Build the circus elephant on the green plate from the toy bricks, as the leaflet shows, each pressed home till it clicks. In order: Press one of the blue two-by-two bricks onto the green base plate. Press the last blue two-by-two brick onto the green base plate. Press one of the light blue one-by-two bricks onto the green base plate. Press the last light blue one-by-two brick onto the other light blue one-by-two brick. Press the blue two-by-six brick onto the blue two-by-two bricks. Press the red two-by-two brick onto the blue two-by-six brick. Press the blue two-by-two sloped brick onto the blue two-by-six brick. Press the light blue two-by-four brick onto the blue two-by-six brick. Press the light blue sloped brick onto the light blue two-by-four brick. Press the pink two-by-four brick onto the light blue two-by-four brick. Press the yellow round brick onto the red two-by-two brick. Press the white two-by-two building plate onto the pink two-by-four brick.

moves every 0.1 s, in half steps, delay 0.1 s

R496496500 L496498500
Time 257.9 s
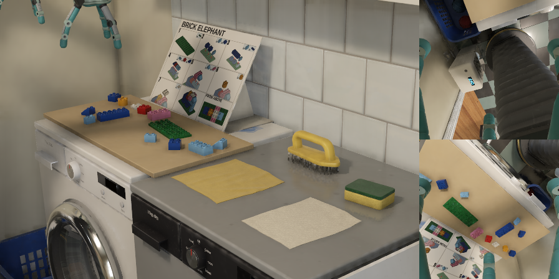C520 R427586687500600500426500567142t500418647i571541647m429541647e409515619 L363582761500600500575500433142t500582647i571459647m429459647e299529791

B501498497
B503494489
R498498499 B507487477
B510480464
B513473453
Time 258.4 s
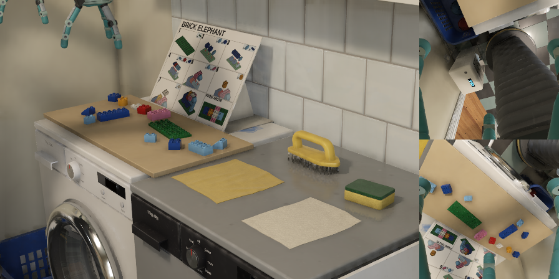C520 R429585681500600500428500570142t500418647i571541647m429541647e410515615 L368582758500600499572499431142t500582647i571459647m429459647e305529790

B516467442
B518461433
B520457426
B521454421
B522452417
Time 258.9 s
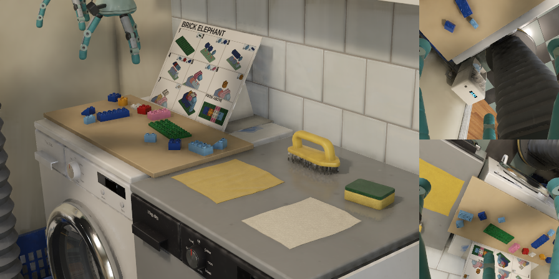C520 R447586644500600500445500584142t500418647i571541647m429541647e413515586 L405582732500600500555500417142t500582647i571459647m429459647e346529779

B522450414
B522450414
B521451416
B520453420
B519457425
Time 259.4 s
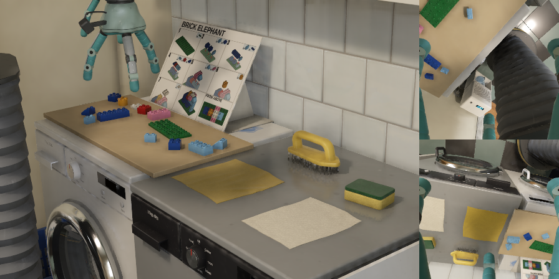C520 R457586589500600501472499596142t500418647i571541647m429541647e406515544 L441582686500600500529500404142t500582647i571459647m429459647e398529748

B518461432
B516466441
B514472451
B511479463
B507486474
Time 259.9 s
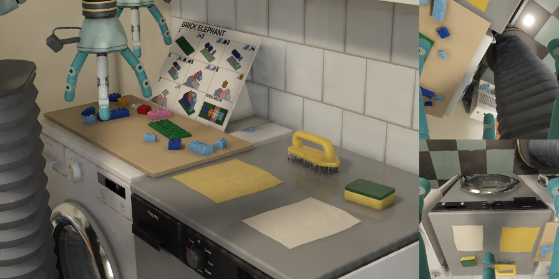C520 R452586549500600501492499600142t500418647i571541647m429541647e393515515 L458582647500600500508500400142t500582647i571459647m429459647e430529716

B503493487
hold
hold
hold
hold
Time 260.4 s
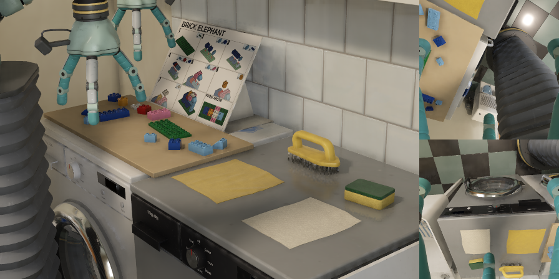C520 R450586544500600500496500600142t500418647i571541647m429541647e390515509 L459582642500600500504500400142t500582647i571459647m429459647e436529708

hold
hold
hold
hold
hold
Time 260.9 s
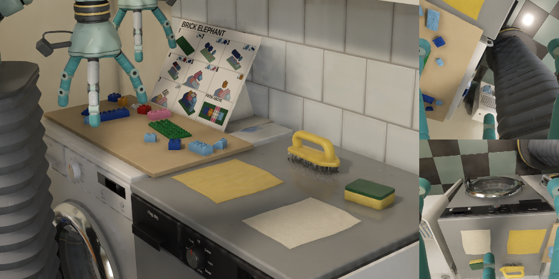C520 R451586543500600501496499600142t500418647i571541647m429541647e390515509 L460582641500600500504500400142t500582647i571459647m429459647e436529707

hold
hold
hold
L499514515t500498500i498501500m502501500
L501534532500502500500t500490500i491505500m509505500
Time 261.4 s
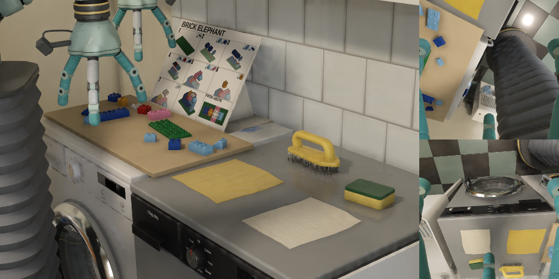C520 R451586544500600500496500600142t500418647i571541647m429541647e390515509 L459582641500600500505500400142t500582647i571459647m429459647e436529708

L508566558500504500500t500488500i490506500m510506500
L515590580t500490500i490506500m510506500
L520608591500506500500t500493500i491505500m509505500
L520616596500506500500t500494500i490506500m510506500
L520618596500506500500t500495500i490506500m510506500
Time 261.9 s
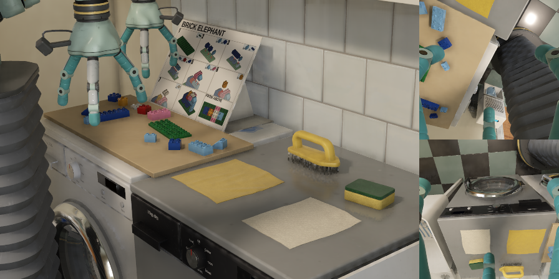C520 R451586544500600500496500600142t500418647i571541647m429541647e390515509 L462597654500600500502500400115t500567647i556468647m444468647e437537717

L520616596500506500500t500494500i490506500m510506500
L520614596500506500500t500493500i490506500m510506500
L520614596500506500500t500492500i490506500m510506500
L521614599501506498500t500492500i490506500m510506500
L523616600501506498500t500491500i490506500m510506500
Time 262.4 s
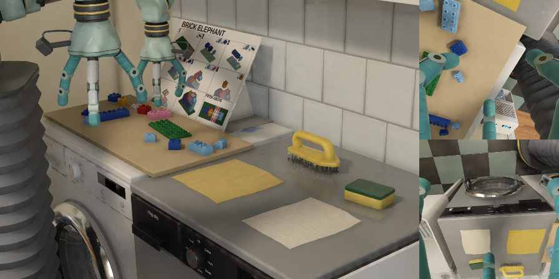C520 R451586544500600500496500600142t500418647i571541647m429541647e390515509 L467621672499600500498500400084t500556647i541477647m459477647e434551732

L525614596501506498500t500491500i490506500m510506500
L524610589t500491500i495503500m505503500
L520598571500504500500t500488500i496502500m504502500
L514580552t500488500
L507550530t500497499i493504498m507504498
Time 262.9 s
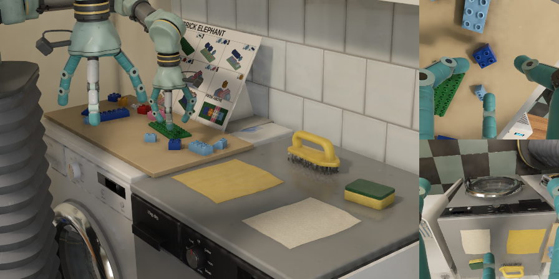C520 R451586544500600500496500600142t500418647i571541647m429541647e390515509 L472643689499600500494500400058t500540647i531483647m469483647e429564741

L502524514499502497500t500491497i485508495m515508495
Lt500497500i501500500m499500500
hold
L497498501500500500500
Li503498501m497498501
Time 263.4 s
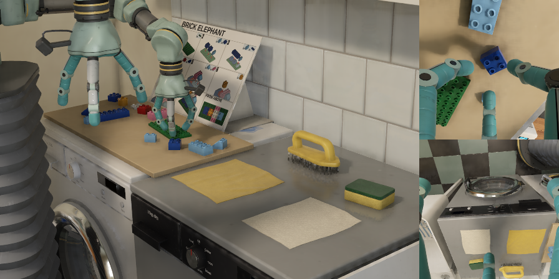C520 R451586544500600500496500600142t500418647i571541647m429541647e390515509 L473648692500600500493500400048t500534647i528485646m472485646e428568742

hold
hold
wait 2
L496494500
hold
hold
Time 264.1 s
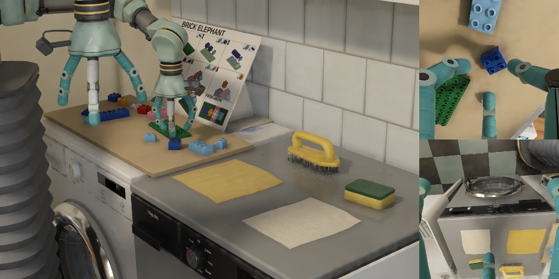C520 R451586544500600500496500600142t500418647i571541647m429541647e390515509 L473648692500600500493500400051t500534647i529483647m471483647e428568742

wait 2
L498504495
L498512490
L497528489500502500500
L496538494
L499540497
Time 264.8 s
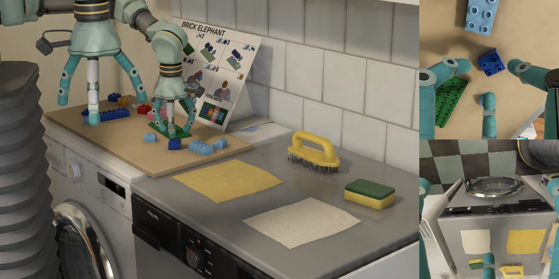C520 R451586544500600500496500600142t500418647i571541647m429541647e390515509 L473649691500600500493500400051t500534647i529483647m471483647e428569741

L500536500
L500522500
hold
hold
hold
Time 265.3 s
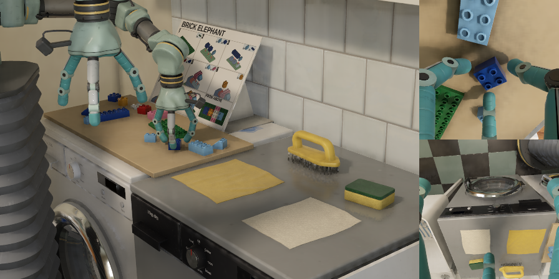C520 R451586544500600500496500600142t500418647i571541647m429541647e390515509 L473656690500600500493500400051t500534647i529483647m471483647e429573740

hold
L497500501t500491500i492504500m508504500
Lt500488500i489506500m511506500
Lt500496499i497502499m503502499
Lt500492497i490506496m510506496
Lt500485493i480511490m520511490
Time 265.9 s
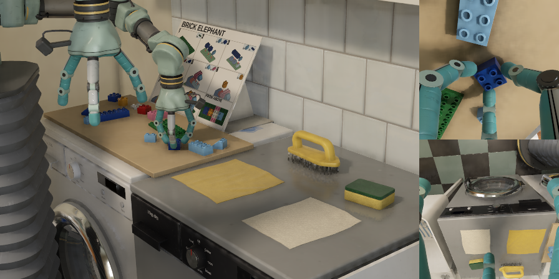C520 R451586544500600500496500600142t500418647i571541647m429541647e390515509 L473656690500600500493500400036t500525646i523487647m477487647e429573740

Lt500477489i471516483m529516483
Lm528515483
Lt500483492i472513483m528513483
Lt500488494i471511483m529511483
hold
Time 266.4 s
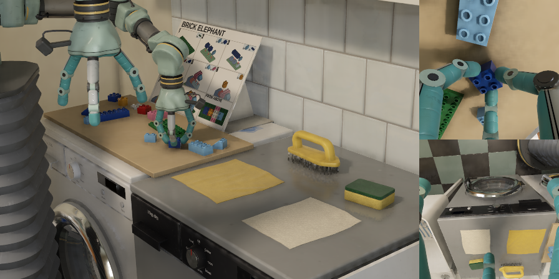C520 R451586544500600500496500600142t500418647i571541647m429541647e390515509 L473656690500600500493500400025t500516643i521492645m479492645e429573740

Lm530510483
hold
Li470510483
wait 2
L498482504t500489495i469509483m530509483
L495468509500496500500
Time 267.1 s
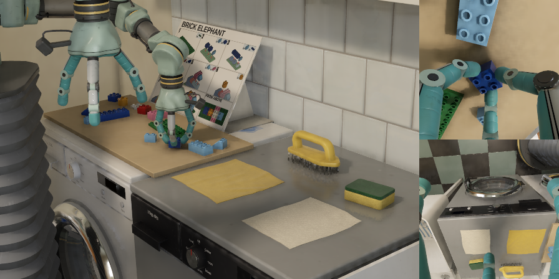C520 R451586544500600500496500600142t500418647i571541647m429541647e390515509 L473656690500600500493500400025t500516643i521491645m480491645e429573740

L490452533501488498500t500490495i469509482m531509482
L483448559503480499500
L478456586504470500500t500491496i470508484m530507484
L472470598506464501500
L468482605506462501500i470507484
